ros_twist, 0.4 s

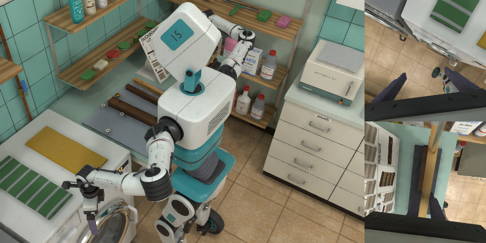R 391 -633 971, 0 0 -100, -100 -6 0, 24. L 150 517 947, 0 0 -100, 64 -77 -1, 128. Base. Camera -519 990 2254, 38 -60 -71, -82 -57 5

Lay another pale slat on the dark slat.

right_twist: {linear: {x: 0.000, y: 0.000, z: -0.006}, angular: {x: 0.00, y: 0.02, z: 0.00}}
right_gripper: {position: 0.035}
left_twist: {linear: {x: 0.000, y: 0.000, z: 0.000}, angular: {x: 0.00, y: 0.00, z: 0.00}}
left_gripper: {position: 0.128}
cmd_vel: {linear: {x: 0.000, y: 0.000}, angular: {z: 0.000}}
